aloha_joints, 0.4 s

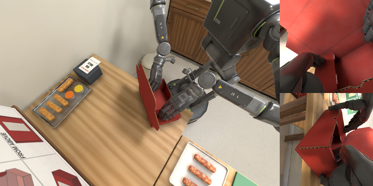R joints 100 7 -130 95 16 -28 56, 507 87 890, 59 -2 -80, 11 99 5, 20, tips 16 34 122, 21 70 125, 4 69 124, -12 68 121, -27 69 110. L joints 60 63 -79 126 15 -74 79, 466 271 922, 26 12 -96, -96 -11 -27, 96, tips 15 12 123, 21 -106 124, 4 -107 125, -12 -107 121, -28 -105 102. Torso joints 321. Base. Camera 682 444 1539, -15 -45 -88, -94 34 -1
[1.042, 1.103, -1.376, 2.202, 0.269, -1.298, 1.373, 1.00, 0.015, 0.012, 0.123, 0.021, -0.106, 0.124, 0.004, -0.107, 0.125, -0.012, -0.107, 0.121, -0.028, -0.105, 0.102, 1.745, 0.120, -2.263, 1.660, 0.274, -0.485, 0.969, 0.21, 0.016, 0.034, 0.122, 0.021, 0.070, 0.125, 0.004, 0.069, 0.124, -0.012, 0.068, 0.121, -0.027, 0.069, 0.110, 0.321, 0.000, 0.000, 0.000]

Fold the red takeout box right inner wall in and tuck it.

[1.044, 1.099, -1.378, 2.186, 0.302, -1.288, 1.363, 1.00, 0.015, 0.012, 0.123, 0.021, -0.106, 0.124, 0.005, -0.100, 0.127, -0.012, -0.107, 0.122, -0.028, -0.104, 0.102, 1.748, 0.119, -2.265, 1.661, 0.299, -0.502, 0.917, 0.04, 0.017, 0.052, 0.116, 0.021, 0.055, 0.121, 0.004, 0.061, 0.122, -0.013, 0.065, 0.121, -0.027, 0.067, 0.110, 0.321, 0.000, 0.000, 0.000]
